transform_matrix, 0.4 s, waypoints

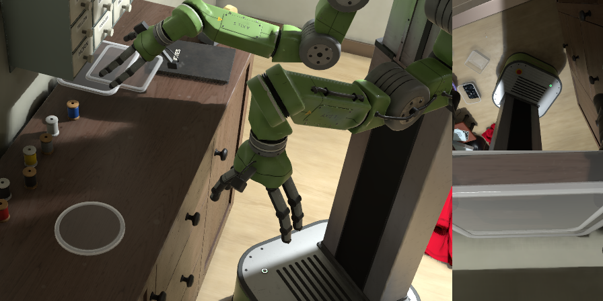R 442 -489 43, 52 -50 -70, 70 72 1, 126, tips 18 -87 138, 18 86 139, -18 80 143, -18 -82 142. L 499 238 232, 0 0 -100, 42 -91 0, 126, tips 18 74 147, 18 -74 147, -18 -74 147, -18 74 147. Camera 1052 946 1170, -41 -62 -67, -87 49 9
right matrix: -0.496 0.699 0.516 0.442 0.490 0.715 -0.498 -0.489 -0.717 0.005 -0.697 0.043; gripper: 0.126; thumb: 0.018 -0.087 0.138; index: 0.018 0.086 0.139; middle: -0.018 0.080 0.143; ring: -0.018 -0.082 0.142
left matrix: 0.905 0.425 -0.001 0.499 0.425 -0.905 0.000 0.238 -0.001 -0.001 -1.000 0.232; gripper: 0.126; thumb: 0.018 0.074 0.147; index: 0.018 -0.074 0.147; middle: -0.018 -0.074 0.147; ring: -0.018 0.074 0.147

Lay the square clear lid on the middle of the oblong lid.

right matrix: -0.496 0.701 0.512 0.479 0.489 0.713 -0.503 -0.543 -0.718 0.001 -0.697 0.036; thumb: 0.018 -0.084 0.140; index: 0.018 0.081 0.142; middle: -0.018 0.079 0.143; ring: -0.018 -0.081 0.142
